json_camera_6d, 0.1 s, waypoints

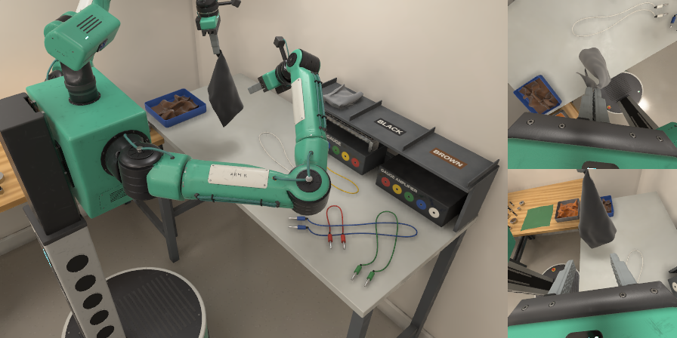R 19 -258 1364, -55 12 83, 72 -43 54, 59. L -124 -397 1458, 14 75 64, -5 65 -76, 2. Base. Camera 1891, 0 -77 -64
{"right": {"position": [0.019, -0.258, 1.364], "rotation": [-0.418, -0.896, -0.152, 0.721, -0.429, 0.544], "gripper": 0.059}, "left": {"position": [-0.124, -0.397, 1.458], "rotation": [0.990, -0.072, -0.125, -0.048, 0.652, -0.757], "gripper": 0.002}, "base": [0.000, 0.000, 0.000]}

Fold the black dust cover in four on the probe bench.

{"right": {"position": [0.024, -0.239, 1.373], "rotation": [-0.352, -0.903, -0.247, 0.710, -0.430, 0.558], "gripper": 0.059}, "left": {"position": [-0.124, -0.394, 1.460], "rotation": [0.979, -0.194, 0.065, 0.175, 0.626, -0.760], "gripper": 0.000}, "base": [-0.001, 0.001, 0.000]}
